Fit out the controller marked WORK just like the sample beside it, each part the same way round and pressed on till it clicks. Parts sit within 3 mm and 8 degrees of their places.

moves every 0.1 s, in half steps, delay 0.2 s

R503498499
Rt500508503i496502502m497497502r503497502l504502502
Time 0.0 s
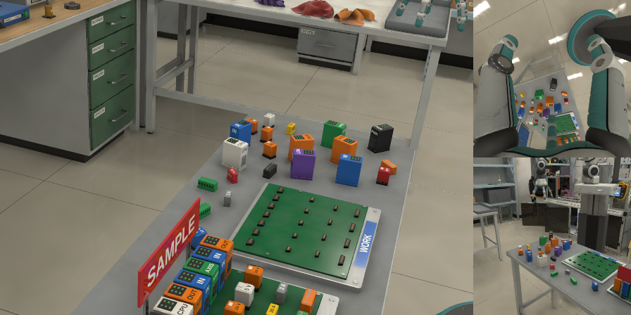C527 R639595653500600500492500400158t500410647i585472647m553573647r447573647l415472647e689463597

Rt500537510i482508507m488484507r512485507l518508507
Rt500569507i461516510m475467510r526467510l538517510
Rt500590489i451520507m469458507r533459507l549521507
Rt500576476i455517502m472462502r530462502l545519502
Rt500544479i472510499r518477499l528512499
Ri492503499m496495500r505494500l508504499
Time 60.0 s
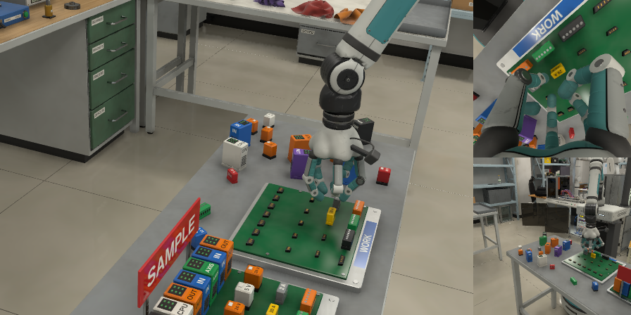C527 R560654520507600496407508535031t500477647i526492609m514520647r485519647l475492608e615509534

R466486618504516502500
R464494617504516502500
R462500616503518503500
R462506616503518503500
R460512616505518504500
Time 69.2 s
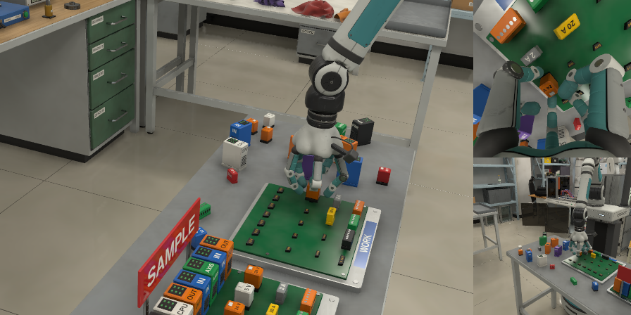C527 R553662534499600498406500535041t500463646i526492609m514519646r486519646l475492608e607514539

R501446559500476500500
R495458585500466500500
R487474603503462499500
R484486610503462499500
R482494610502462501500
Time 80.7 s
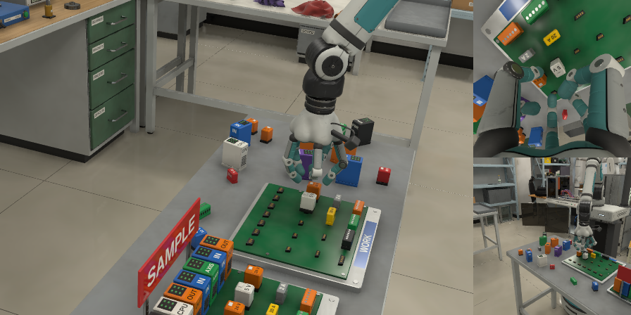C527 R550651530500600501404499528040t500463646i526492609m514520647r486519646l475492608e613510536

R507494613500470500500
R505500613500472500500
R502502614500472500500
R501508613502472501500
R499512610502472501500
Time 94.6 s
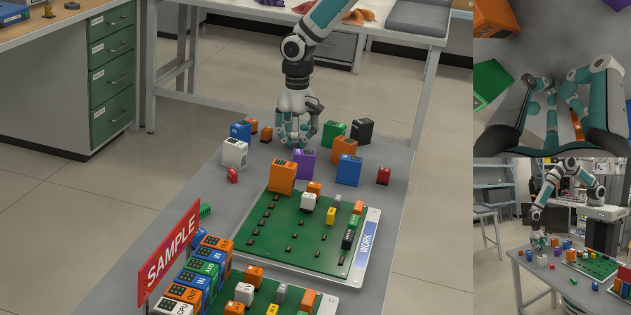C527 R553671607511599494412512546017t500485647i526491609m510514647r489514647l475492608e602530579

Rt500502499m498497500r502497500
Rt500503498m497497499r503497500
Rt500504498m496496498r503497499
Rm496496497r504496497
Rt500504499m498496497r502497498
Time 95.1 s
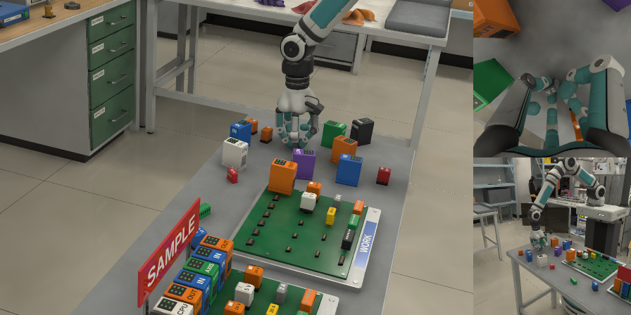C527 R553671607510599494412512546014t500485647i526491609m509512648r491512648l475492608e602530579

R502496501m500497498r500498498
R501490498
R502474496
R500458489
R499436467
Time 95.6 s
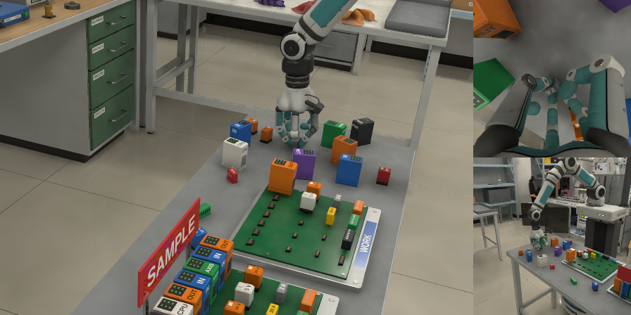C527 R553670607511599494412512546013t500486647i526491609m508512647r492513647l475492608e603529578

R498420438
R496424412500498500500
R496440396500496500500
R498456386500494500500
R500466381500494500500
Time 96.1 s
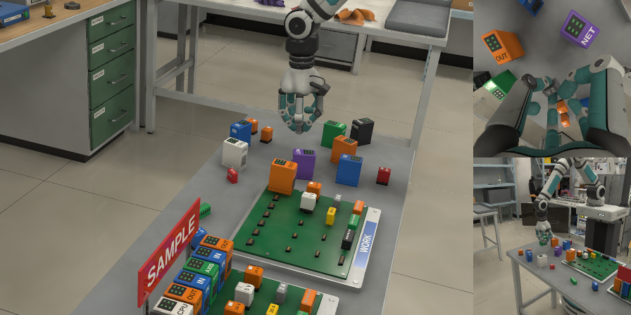C527 R551652591510599495412511546013t500486647i526491609m508512647r492513647l475492608e609517568

R503476380498494499500
R503482378498496499500
R503488378497496501500
R506494377497494501500
R508498378497494501500
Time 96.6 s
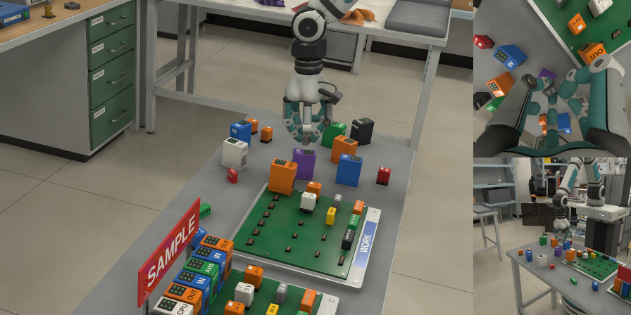C527 R551645557510599496410511541013t500486647i526491609m508512647r492513647l475492608e614509551

R510504378500494500500
R512510379500494500500
R512518379497494501500
R513528382
R514538389497496501500
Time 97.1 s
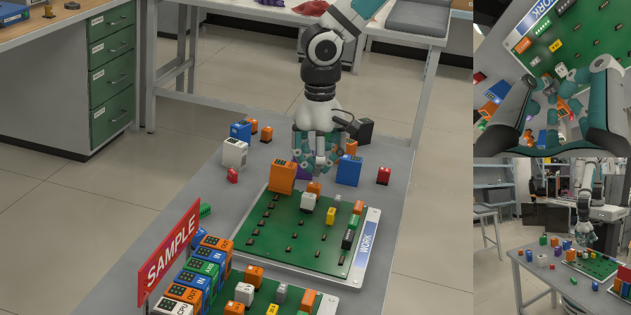C527 R553646523510599497407511536013t500486647i526491609m508512647r492513647l475492608e615508537

R513552412
R510560439497498501500
R506550470
R504534491
R503516499
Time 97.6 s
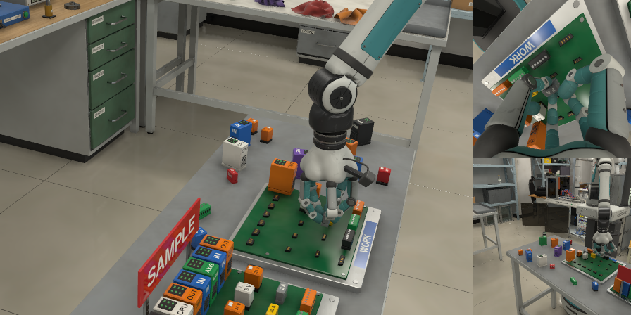C527 R556659498510599497406511533013t500486647i526491609m508512647r492513647l475492608e609515523

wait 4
R501498503
hold
hold
hold
R502500501501500498500
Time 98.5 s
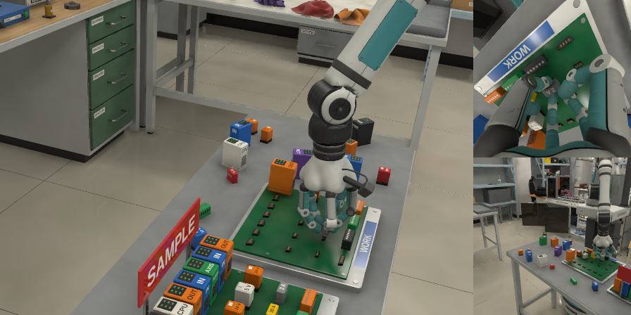C527 R556663498510599496406511533013t500486647i526491609m508512647r492513647l475492608e607518521

R503504503499502497500
R503508503
R504508502
R502506501
R502504501
R502504501
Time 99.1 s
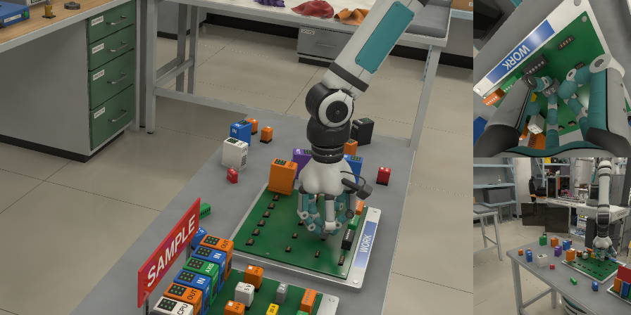C527 R556664498511599495407512534013t500486647i526491609m508512647r492513647l475492608e605519521

hold
hold
hold
Rt500495500m502503500r498503500
hold
hold
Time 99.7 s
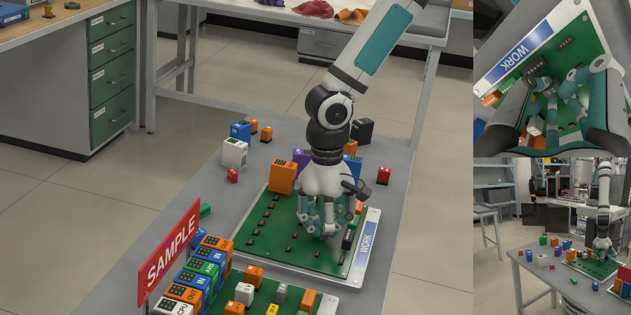C527 R556665498511599496407512534013t500486647i526491609m508512647r492512646l475492608e605520521

Rt500495499m502503500r498503500
Rt500496500m502503500r498502500
Rm503502500r497502500
Rt500499500m503502500r497503500
Rm503503500r497503500
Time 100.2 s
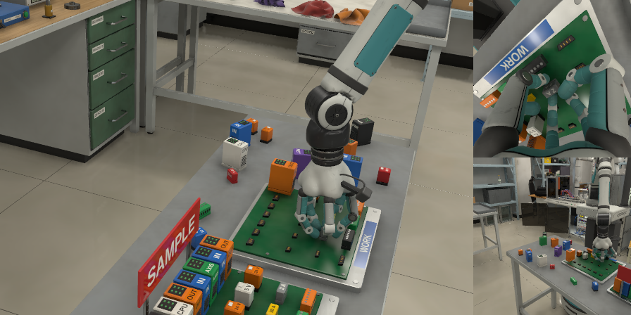C527 R556666498511599496407512534024t500478647i526491609m511516646r489516646l475492608e605520521

hold
hold
R502480505
R504458512500498500500
R504438538500492500500
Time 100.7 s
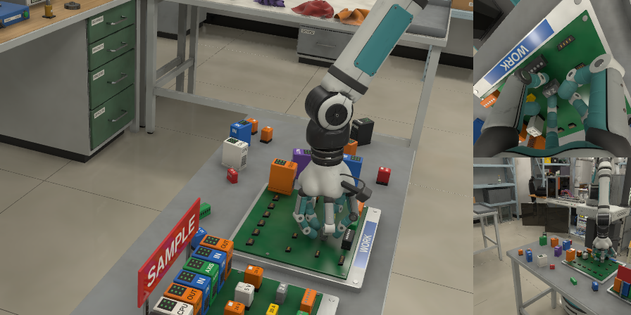C527 R556666498511599496407512534031t500477647i526491609m514519646r486519646l475492608e605520521

R502430568500486500500
R501438591502480501500
R495454604501474503500
R491470611501472503500
R489480615501472503500
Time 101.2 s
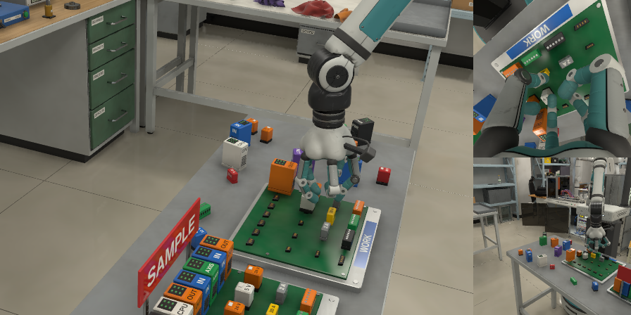C527 R556650512511599497404511524031t500477647i526491609m514520647r486519646l475492608e613510530

R486486616501472503500
R485492615503470503500
R481498613503470503500
R478502614501470503500
R478506614501470503500
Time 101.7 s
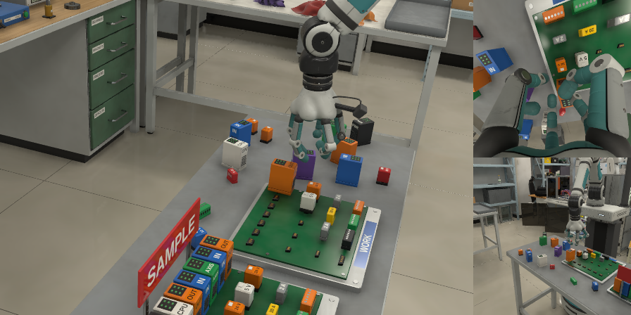C527 R552645543508600499400508496031t500477647i526491609m514520647r486519646l475492608e616508543

R476508614501470503500
R473510612501468503500
R471514611500468504500
R471516611500468504500
R470518609500468504500
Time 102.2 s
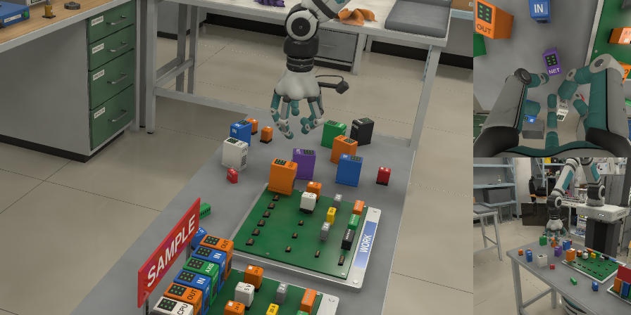C527 R545647575506600501406506467031t500477647i526491609m514520647r486519646l475492608e611512557

R467520605500466504500
R463522604500466504500
R459524602500464504500
R458526595500464504500
R458524580498466504500
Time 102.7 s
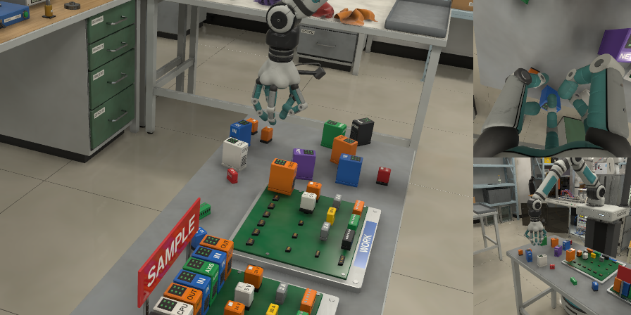C527 R535653605502600501421502439031t500477647i526491609m514520647r486519646l475492608e604524571

R460522564499470502500
R470520540501480503500
R482516516501490503500
R493506506
hold
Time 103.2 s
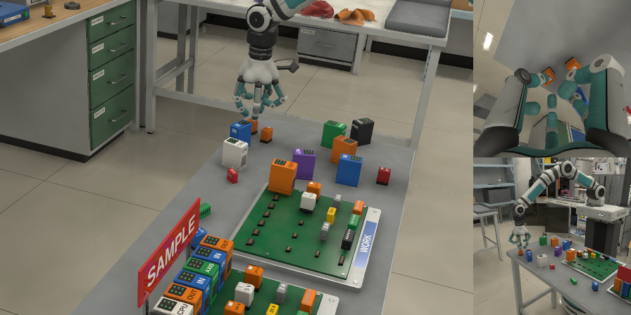C527 R524660625500600500442500419031t500477647i526491609m514520647r486519646l475492608e597540582

hold
R501500498500498500500
hold
R503498499
Rt500494500m499498500
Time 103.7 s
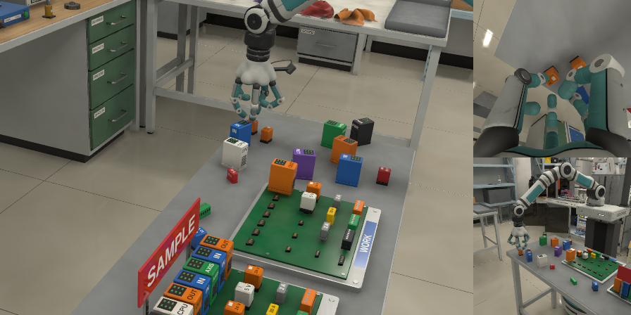C527 R523661626500600500443500418031t500477647i526491609m514520647r486519646l475492608e597541583

hold
Rt500494500m499499500
hold
Rt500498500
hold
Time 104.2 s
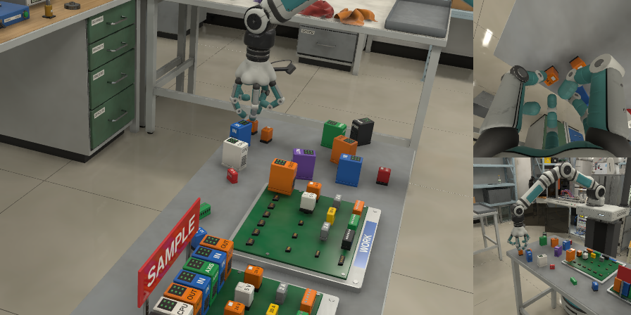C527 R523661626500600500444500417034t500471647i526491609m514518647r486519646l475492608e597541583

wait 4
R504518502500502500500
R505534504
R503534503500502500500
R502524501
R502512501
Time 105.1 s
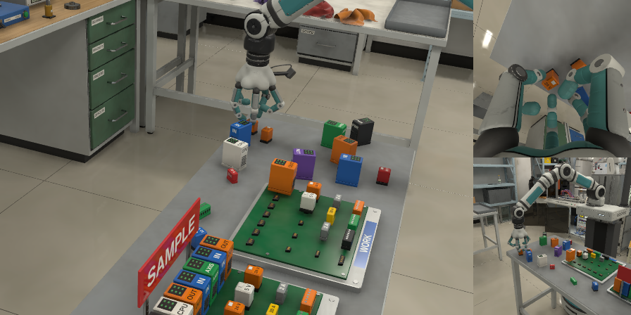C527 R524665626500600500443500418035t500470647i526491609m513518647r486519646l475492608e596544584

R502500501
hold
hold
Rt500504501m498497500r502497500
hold
Rt500505501m498497500
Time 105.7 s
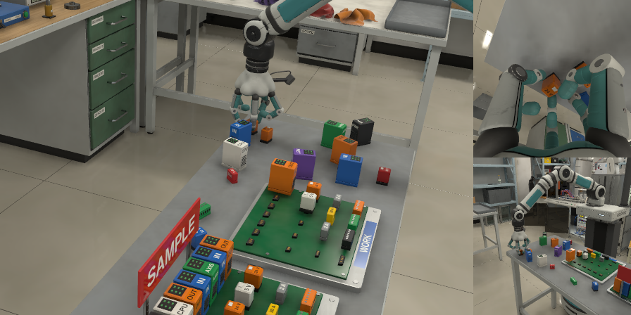C527 R524668627500600500442500418035t500470647i526491609m513518647r486519646l475492608e595546584

Rt500507499m498497500r502497500
Rt500506499m498497500r502497500
Rm498497500r502497500
Rm498497500r502497500
Rt500503499m498497500r502497500
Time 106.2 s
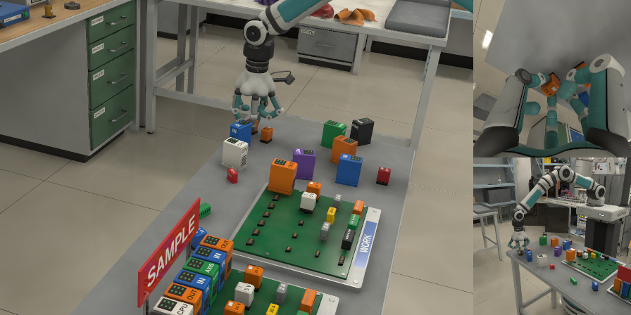C527 R524668626500600500442500418023t500478647i526491609m511515647r488516647l475492608e595546584

Rt500504499m498497500r502497500
Rt500506498m497497499r503498500
Rt500506498m496495497r503497500
Rt500507497r503496499
Rt500507496m496494497r503494497
hold
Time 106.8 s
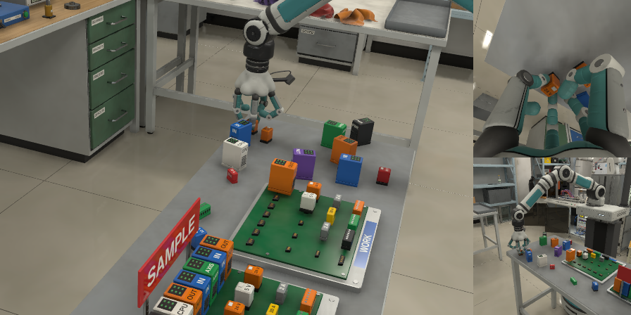C527 R524668627500600500442500418020t500479647i526491609m509513648r491514648l475492608e595546584

hold
R503500499t500501500m500498499r500497498
Rm501498499
Rm502498499r500496498
Rt500503498r501494497
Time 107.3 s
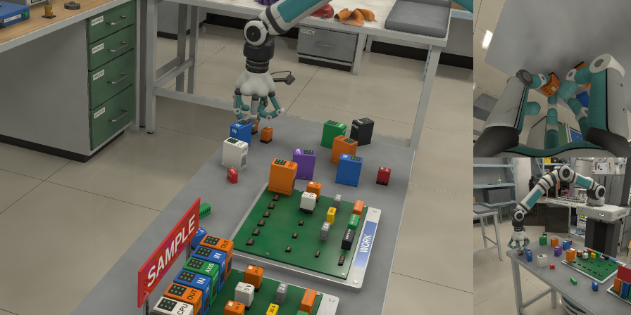C527 R524668626500600500442500418019t500479647i526491609m509513648r491513648l475492608e595546584

Rt500505497m501497498r502493497
R503498499t500506497m500496498r503493497
R503494499
R501482498
R502466494
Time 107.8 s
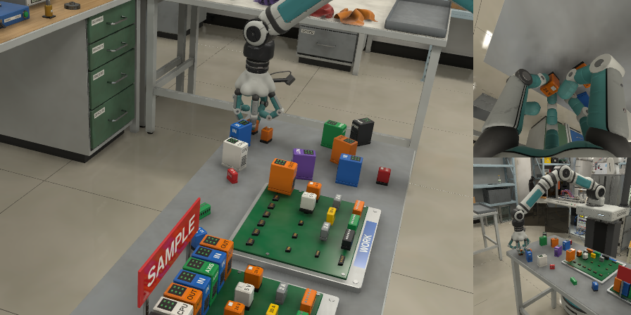C527 R524668626500600500442500418019t500478647i526491609m510512647r491512647l475492608e595546584

R504446480500510500500
R507426457500526500500
R509420437500540500500
R513430423500550500500
R513444417498556499500
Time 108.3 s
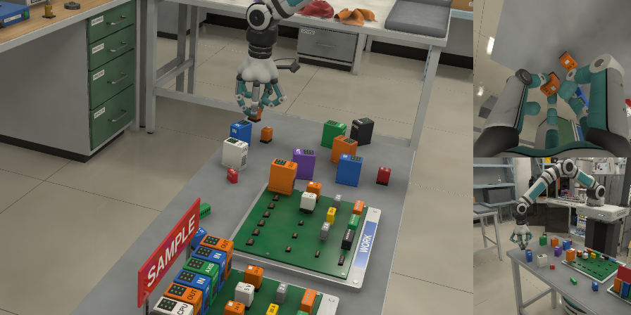C527 R524655620500600500432500427019t500478647i526491609m510512647r491512647l475492608e598536580

R514454415498560499500
R517460414498560499500
R515466411498560499500
R515472411498562499500
R515476411498562499500
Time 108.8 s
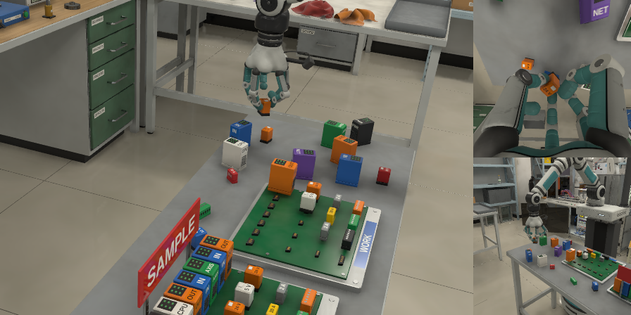C527 R528641596500600500404500474019t500478647i526491609m510512647r491512647l475492608e605520567

R516480409498562499500
R517484407498562499500
R516488409498562499500
R516492409498562499500
R518498410498562499500
